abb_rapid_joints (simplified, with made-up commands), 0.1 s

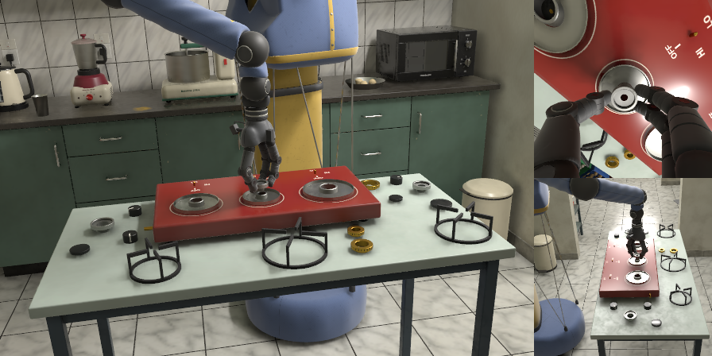R joints 89 62 -113 107 -68 -8 13, 654 -448 110, -1 -1 -100, -52 85 0, 35, tips 0 -29 176, 15 28 178, -15 28 178. Torso joints 874. Base. Camera 1953 -949 632, -87 35 -34, 39 92 -5
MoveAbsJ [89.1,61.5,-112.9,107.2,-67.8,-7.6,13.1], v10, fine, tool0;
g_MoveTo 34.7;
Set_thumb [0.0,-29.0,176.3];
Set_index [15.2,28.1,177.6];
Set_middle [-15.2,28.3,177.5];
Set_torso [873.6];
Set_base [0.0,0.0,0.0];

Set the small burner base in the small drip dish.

MoveAbsJ [88.8,61.4,-112.9,107.1,-67.6,-7.8,13.1], v20, fine, tool0;
g_MoveTo 20.0;
Set_thumb [0.0,-20.2,173.5];
Set_index [15.2,21.8,176.1];
Set_middle [-15.2,21.7,175.9];
